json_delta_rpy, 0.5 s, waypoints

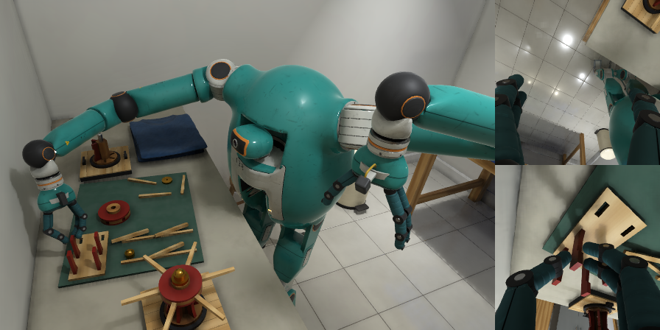R 576 -270 87, 6 31 -95, -99 -8 -9, 14, tips 0 -16 146, 12 15 146, -12 15 147. L 271 368 367, 0 0 -100, 0 -100 0, 126, tips 0 75 145, 12 -74 147, -12 -74 147. Base. Camera 769 502 792, -63 -53 -57, -66 75 4

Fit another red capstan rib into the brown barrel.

{"right": {"position": {"x": 0.0, "y": 0.1, "z": 0.3}, "grip": 0.00, "thumb": {"thumb_x": 0.0, "thumb_y": 9.8, "thumb_z": 0.0}, "index": {"index_x": 0.0, "index_y": -8.3, "index_z": 0.9}, "middle": {"middle_x": 0.0, "middle_y": -9.7, "middle_z": 0.2}}, "left": {"position": {"x": 0.5, "y": 0.1, "z": 0.0}}, "base": {"forward": -0.1, "left": 0.2, "turn_left": 0.0}}
